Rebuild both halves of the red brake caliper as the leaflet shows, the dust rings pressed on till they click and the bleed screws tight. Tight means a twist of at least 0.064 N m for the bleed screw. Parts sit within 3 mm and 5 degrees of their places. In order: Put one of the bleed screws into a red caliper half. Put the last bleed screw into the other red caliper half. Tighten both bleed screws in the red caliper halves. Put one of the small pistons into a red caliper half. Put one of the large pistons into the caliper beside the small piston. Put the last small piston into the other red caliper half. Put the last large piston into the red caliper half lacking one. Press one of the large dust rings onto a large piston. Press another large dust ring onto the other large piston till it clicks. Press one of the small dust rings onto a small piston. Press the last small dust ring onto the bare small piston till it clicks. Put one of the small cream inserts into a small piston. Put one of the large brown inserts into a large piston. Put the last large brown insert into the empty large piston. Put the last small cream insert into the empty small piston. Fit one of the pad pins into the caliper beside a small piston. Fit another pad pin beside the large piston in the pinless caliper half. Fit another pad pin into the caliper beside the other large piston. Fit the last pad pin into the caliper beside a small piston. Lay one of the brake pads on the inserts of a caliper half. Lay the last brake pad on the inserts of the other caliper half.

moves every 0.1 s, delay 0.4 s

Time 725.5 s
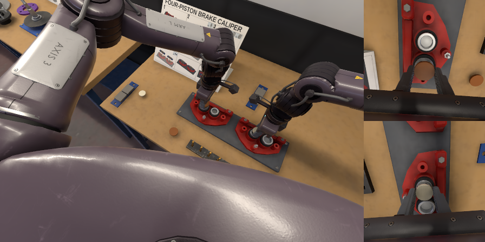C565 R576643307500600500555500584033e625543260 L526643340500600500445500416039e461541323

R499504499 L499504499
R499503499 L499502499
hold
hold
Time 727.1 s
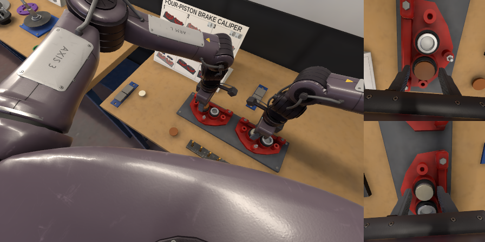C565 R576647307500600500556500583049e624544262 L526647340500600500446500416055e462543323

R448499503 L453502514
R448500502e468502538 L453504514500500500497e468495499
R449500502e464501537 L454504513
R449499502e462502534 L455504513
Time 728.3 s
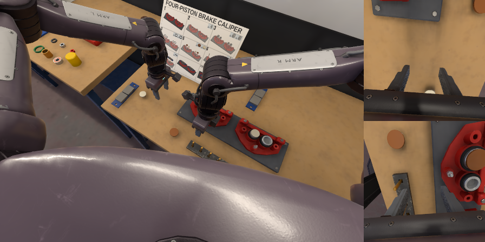C565 R519643311501600500556500583063e588546297 L475647356501600500446500416057e425538320

R474508501 L475502506
R484504499 L485500504
R493502499 L493499501
R498500499
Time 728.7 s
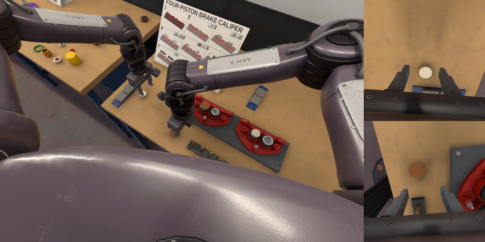C565 R499647312501600500556500583063e568548303 L457649363501600500446500416057e413541316

L500499499
hold
hold
hold
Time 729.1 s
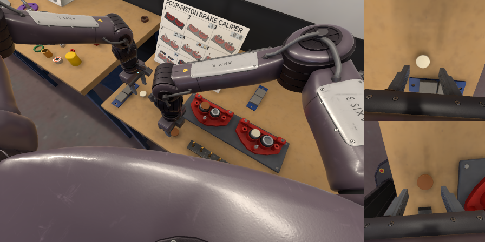C565 R493649312501600500556500583063e559550303 L451649365501600500446500416057e410542314

hold
R502500499 L502499498
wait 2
R501499499
hold
R501500499 L501500499
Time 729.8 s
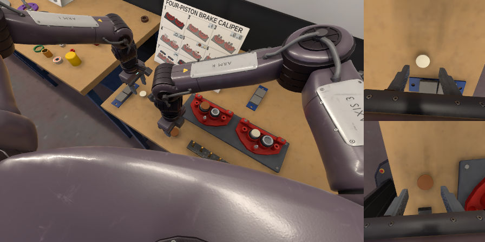C565 R493650312501600500556500583063e559550303 L451649365501600500446500416057e410542314

R501505499 L501505499
R501512499 L501511499
R500519500500499501500 L502518500
R500523500 L502523500
R501519500 L501519499501501501500
R501513499500500500468 L501512499501501501468
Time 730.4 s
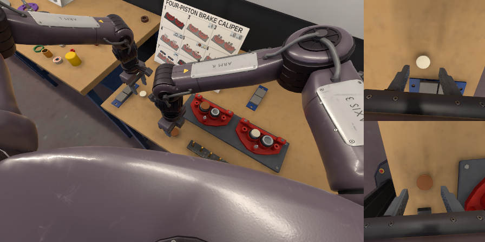C565 R493650312501600500556500583063e559551303 L451650365501600500446500416057e410542315

R501507498 L501506499
R500503498 L501502499
L501500499
hold
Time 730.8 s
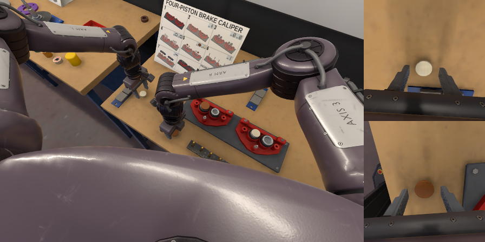C565 R493659313500600500555500584063e558556303 L451659365500600500445500416057e413547316

hold
hold
R501499499500500500491 L501499498500500500491
hold
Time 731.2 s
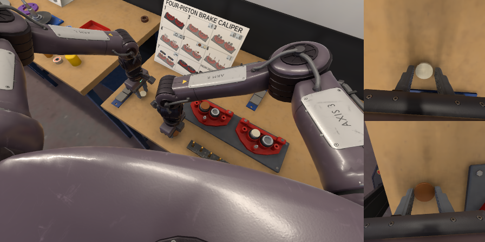C565 R492662313500600500555500584041e557558303 L451661365500600500445500416041e414548317

R501499499
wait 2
R504493499 L504493498
R508486498 L507485496
R512478497e514485501 L512476494
R518473495e517481501 L518471492
R529476494 L530475488
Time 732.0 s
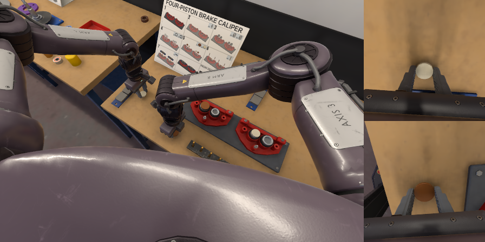C565 R493662313500600500555500584039e557558303 L451661365500600500445500416033e414548317

R540483493 L542483483
R546489493 L548488482
R548492492 L549491481e528498511
R548494492 L548493480e528498510
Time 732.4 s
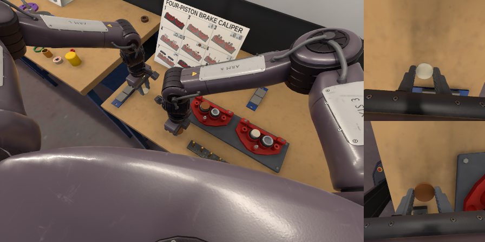C565 R499652312500600500555500584039e564552303 L458651363500600501445501416033e413544316

R547494492e540490482 L547493481500500499500e530500509
R547494492e539490479 L547493480
R547494492e538490476 L548492481
R547494492 L548492481
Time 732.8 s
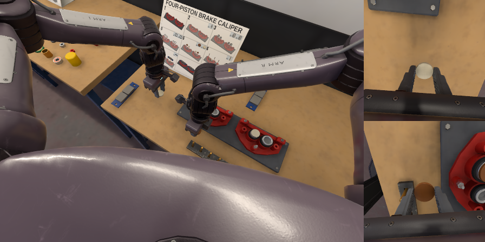C565 R519647309500600500555500584039e582547299 L478647355499600500445500416033e421542320

R547494492 L548493481
R548494492 L548494480
R547494492 L547495480
R546495492e529495462 L547497481
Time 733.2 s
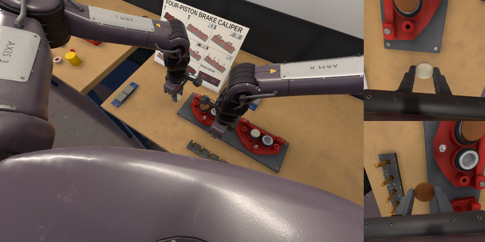C565 R537645307500600500555500584039e600542290 L496644348500600500445500416033e434542323

R546496492e525496461 L545500482
R546497492e523500459 L539503484
R545499492e518504462 L531504487
R538503494e515510466 L520503491
